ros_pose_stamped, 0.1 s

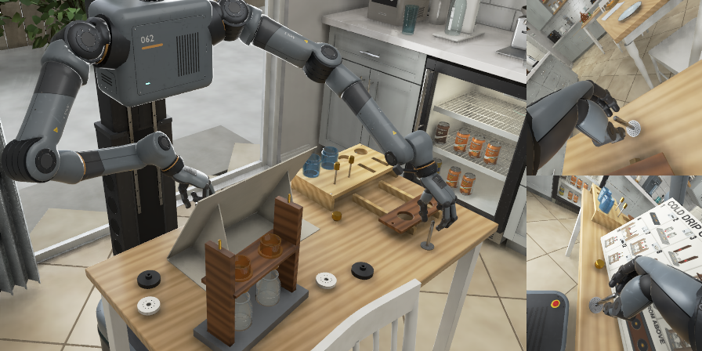R 197 13 89, 0 0 -100, 55 83 0, 31, tips 17 23 124, 26 70 124, 6 70 125, -13 40 67. L 683 478 89, 0 0 -100, -100 -8 0, 32, tips 17 -22 124, 26 -70 124, 6 -71 124, -13 -40 66. Base. Camera 1259 -703 937, -64 58 -51, 66 75 3
right_pose: {position: {x: 0.1968, y: 0.0128, z: 0.0889}, orientation: {x: -0.288, y: -0.958, z: 0.001, w: 0.001}}
right_gripper: {position: 0.0308}
right_thumb: {thumb_x: 0.0168, thumb_y: 0.0230, thumb_z: 0.1239}
right_index: {index_x: 0.0257, index_y: 0.0703, index_z: 0.1245}
right_middle: {middle_x: 0.0056, middle_y: 0.0703, middle_z: 0.1250}
right_ring: {ring_x: -0.0131, ring_y: 0.0399, ring_z: 0.0668}
left_pose: {position: {x: 0.6834, y: 0.4781, z: 0.0890}, orientation: {x: 0.736, y: -0.677, z: 0.000, w: 0.002}}
left_gripper: {position: 0.0315}
left_thumb: {thumb_x: 0.0166, thumb_y: -0.0224, thumb_z: 0.1236}
left_index: {index_x: 0.0257, index_y: -0.0703, index_z: 0.1244}
left_middle: {middle_x: 0.0056, middle_y: -0.0706, middle_z: 0.1243}
left_ring: {ring_x: -0.0131, ring_y: -0.0405, ring_z: 0.0665}
base: {forward: 0.0000, left: 0.0000, turn_left: 0.000}

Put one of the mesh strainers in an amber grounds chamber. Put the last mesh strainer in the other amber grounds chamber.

right_pose: {position: {x: 0.1972, y: 0.0125, z: 0.0866}, orientation: {x: -0.288, y: -0.958, z: 0.001, w: 0.001}}
right_gripper: {position: 0.0311}
right_thumb: {thumb_x: 0.0169, thumb_y: 0.0225, thumb_z: 0.1239}
right_index: {index_x: 0.0258, index_y: 0.0704, index_z: 0.1244}
right_middle: {middle_x: 0.0056, middle_y: 0.0693, middle_z: 0.1243}
right_ring: {ring_x: -0.0131, ring_y: 0.0399, ring_z: 0.0662}
left_pose: {position: {x: 0.6835, y: 0.4782, z: 0.0858}, orientation: {x: 0.736, y: -0.677, z: 0.000, w: 0.001}}
left_gripper: {position: 0.0311}
left_thumb: {thumb_x: 0.0166, thumb_y: -0.0224, thumb_z: 0.1238}
left_index: {index_x: 0.0257, index_y: -0.0699, index_z: 0.1246}
left_middle: {middle_x: 0.0056, middle_y: -0.0702, middle_z: 0.1245}
left_ring: {ring_x: -0.0133, ring_y: -0.0406, ring_z: 0.0660}
